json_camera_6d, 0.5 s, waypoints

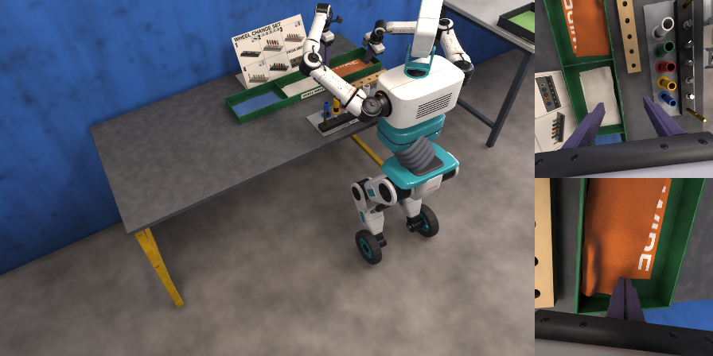R 563 -663 2388, -6 41 91, -45 -83 34, 2. L 271 -588 2092, 8 65 76, 45 66 -61, 80. Base. Camera 2264, -8 -65 -76
{"right": {"position": [0.563, -0.663, 2.388], "rotation": [-0.891, 0.388, -0.234, -0.450, -0.826, 0.341], "gripper": 0.002}, "left": {"position": [0.271, -0.588, 2.092], "rotation": [0.891, -0.389, 0.235, 0.447, 0.657, -0.608], "gripper": 0.080}, "base": [0.000, 0.000, 0.000]}

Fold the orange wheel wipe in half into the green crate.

{"right": {"position": [0.571, -0.651, 2.380], "rotation": [-0.891, 0.390, -0.234, -0.451, -0.824, 0.344], "gripper": 0.006}, "left": {"position": [0.271, -0.587, 2.092], "rotation": [0.891, -0.389, 0.235, 0.447, 0.656, -0.608], "gripper": 0.080}, "base": [0.000, 0.000, 0.000]}
